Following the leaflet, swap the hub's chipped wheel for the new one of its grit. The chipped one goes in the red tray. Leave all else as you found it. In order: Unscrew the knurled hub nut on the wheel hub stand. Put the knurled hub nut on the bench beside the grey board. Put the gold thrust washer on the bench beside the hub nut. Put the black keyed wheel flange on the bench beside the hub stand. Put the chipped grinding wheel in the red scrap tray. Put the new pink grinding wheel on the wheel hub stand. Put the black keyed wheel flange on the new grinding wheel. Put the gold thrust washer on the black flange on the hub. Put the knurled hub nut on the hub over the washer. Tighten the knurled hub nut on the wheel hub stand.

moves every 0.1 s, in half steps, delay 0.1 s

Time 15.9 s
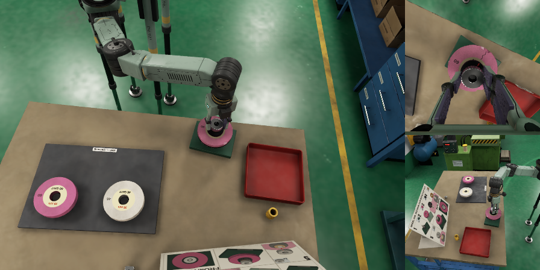C561 R530712377500600500588500547044e452678413

R501498502500428500500
R501498502500452500500
R501498502500476500500
hold
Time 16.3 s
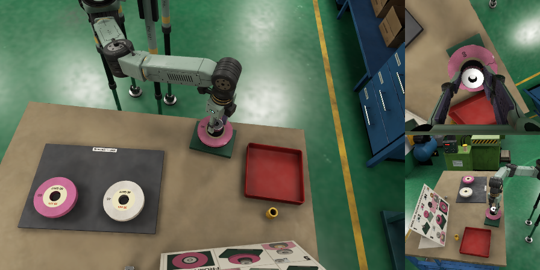C561 R530712377500600500558500581044e452678413

R501498502500498500500
hold
hold
R501498502500500500514
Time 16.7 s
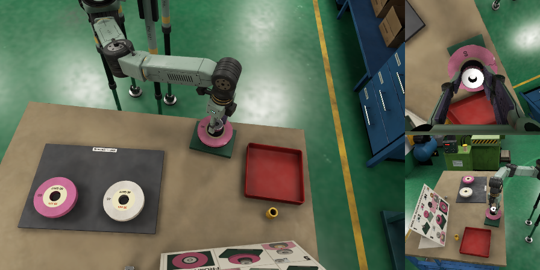C561 R530712377500600500557500582044e452678413

hold
hold
hold
R499502498500504500500
